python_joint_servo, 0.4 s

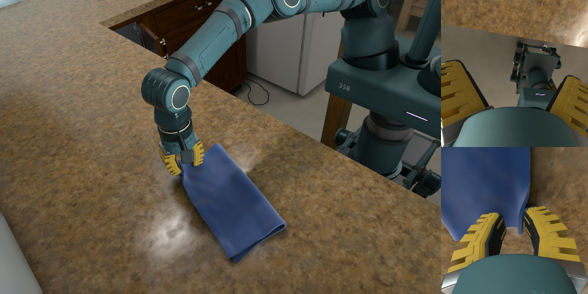R joints 1 67 4 40 -24 75 -68, 744 -195 34, 1 1 -100, 97 -25 0, 26. L joints 0 8 -2 104 -21 68 7, 475 278 228, 0 0 -100, 0 -100 0, 87. Torso joints 100. Camera 974 227 550, -44 -55 -71, -72 69 -9
right.servo_j([0.022, 1.167, 0.072, 0.690, -0.427, 1.306, -1.191])
right.gripper.move(0.026)
left.servo_j([-0.007, 0.147, -0.034, 1.818, -0.373, 1.192, 0.114])
left.gripper.move(0.087)
torso.move(0.100)

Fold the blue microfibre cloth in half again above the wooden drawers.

right.servo_j([-0.048, 1.097, 0.031, 0.789, -0.385, 1.210, -0.841])
right.gripper.move(0.029)
left.servo_j([-0.007, 0.146, -0.034, 1.819, -0.373, 1.192, 0.114])
